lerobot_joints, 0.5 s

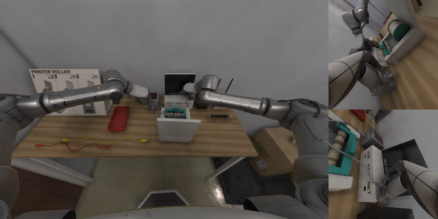R joints 53 56 -65 110 37 -51 19, 697 -198 944, 31 -22 -93, 64 77 3, 3, tips 18 37 121, 19 64 124, 7 48 67, -11 46 60. L joints 62 55 -66 116 71 -47 -22, 627 90 976, 34 0 -94, 0 100 0, 12, tips 15 -30 134, 16 -70 135, 7 -47 80, -11 -43 72. Torso joints 762. Base. Head -3 48. Camera 134 -4 1459, 67 -3 -75, -5 -100 0
{"right_j1.pos": 52.8, "right_j2.pos": 56.5, "right_j3.pos": -65.4, "right_j4.pos": 110.0, "right_j5.pos": 37.5, "right_j6.pos": -51.3, "right_j7.pos": 19.3, "right_grip.pos": 3, "right_thumb_x.pos": 17.6, "right_thumb_y.pos": 37.2, "right_thumb_z.pos": 120.8, "right_index_x.pos": 19.0, "right_index_y.pos": 63.8, "right_index_z.pos": 123.9, "right_middle_x.pos": 7.2, "right_middle_y.pos": 48.3, "right_middle_z.pos": 67.4, "right_ring_x.pos": -10.9, "right_ring_y.pos": 46.5, "right_ring_z.pos": 59.8, "left_j1.pos": 61.5, "left_j2.pos": 55.4, "left_j3.pos": -66.4, "left_j4.pos": 116.5, "left_j5.pos": 71.3, "left_j6.pos": -46.6, "left_j7.pos": -22.3, "left_grip.pos": 11, "left_thumb_x.pos": 15.2, "left_thumb_y.pos": -30.4, "left_thumb_z.pos": 134.4, "left_index_x.pos": 16.4, "left_index_y.pos": -70.1, "left_index_z.pos": 135.2, "left_middle_x.pos": 6.6, "left_middle_y.pos": -46.6, "left_middle_z.pos": 80.0, "left_ring_x.pos": -10.9, "left_ring_y.pos": -43.5, "left_ring_z.pos": 71.7, "t1.pos": 762.4, "forward.pos": 0.0, "left.pos": 0.0, "turn_left.pos": 0.0, "pan.pos": -3.0, "tilt.pos": 48.0}

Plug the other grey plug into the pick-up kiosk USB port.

{"right_j1.pos": 52.6, "right_j2.pos": 56.5, "right_j3.pos": -65.4, "right_j4.pos": 110.2, "right_j5.pos": 37.4, "right_j6.pos": -51.3, "right_j7.pos": 19.5, "right_grip.pos": 5, "right_thumb_x.pos": 17.6, "right_thumb_y.pos": 36.2, "right_thumb_z.pos": 120.8, "right_index_x.pos": 19.1, "right_index_y.pos": 65.3, "right_index_z.pos": 124.0, "right_middle_x.pos": 7.1, "right_middle_y.pos": 48.3, "right_middle_z.pos": 67.3, "right_ring_x.pos": -10.9, "right_ring_y.pos": 46.5, "right_ring_z.pos": 59.7, "left_j1.pos": 61.6, "left_j2.pos": 55.4, "left_j3.pos": -66.4, "left_j4.pos": 116.6, "left_j5.pos": 71.3, "left_j6.pos": -46.7, "left_j7.pos": -22.2, "left_grip.pos": 12, "left_thumb_x.pos": 15.4, "left_thumb_y.pos": -30.2, "left_thumb_z.pos": 134.4, "left_index_x.pos": 16.7, "left_index_y.pos": -71.0, "left_index_z.pos": 135.2, "left_middle_x.pos": 6.5, "left_middle_y.pos": -46.5, "left_middle_z.pos": 80.0, "left_ring_x.pos": -10.9, "left_ring_y.pos": -42.7, "left_ring_z.pos": 71.4, "t1.pos": 762.1, "forward.pos": 0.1, "left.pos": -0.1, "turn_left.pos": 0.0, "pan.pos": -3.0, "tilt.pos": 48.0}
